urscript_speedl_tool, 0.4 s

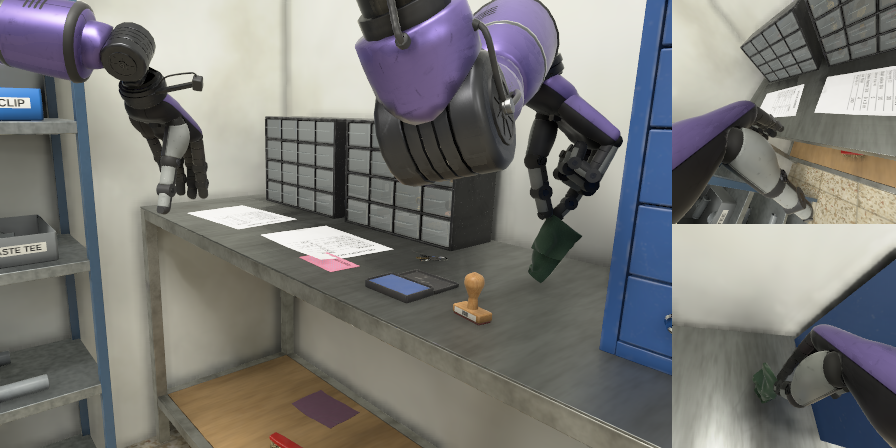R 410 177 951, -15 99 -1, 99 15 1, 0, tips 27 72 215, 29 96 217, 12 78 110, -18 75 98, -39 73 89. L -347 199 1160, 0 100 0, -11 0 -99, 168, tips 26 19 216, 37 -182 218, 7 -183 219, -22 -184 213, -49 -181 180. Camera 1207, 0 22 98, 100 -1 0

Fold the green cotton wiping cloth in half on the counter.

speedl(in_tool([-0.005, 0.102, -0.010, -0.08, 0.00, -0.01]), a=5) # right
rq_move(254) # right
set_thumb([0.000, 0.000, 0.000]) # right
set_index([0.000, 0.000, 0.000]) # right
set_middle([0.000, 0.000, 0.000]) # right
set_ring([0.000, 0.000, 0.000]) # right
set_little([0.000, 0.000, 0.000]) # right
speedl(in_tool([0.000, 0.000, 0.000, 0.00, 0.00, 0.00]), a=5) # left
rq_move(0) # left
set_thumb([0.000, 0.000, 0.000]) # left
set_index([0.000, 0.000, 0.000]) # left
set_middle([0.000, 0.000, 0.000]) # left
set_ring([0.000, 0.000, 0.000]) # left
set_little([0.000, 0.000, 0.000]) # left
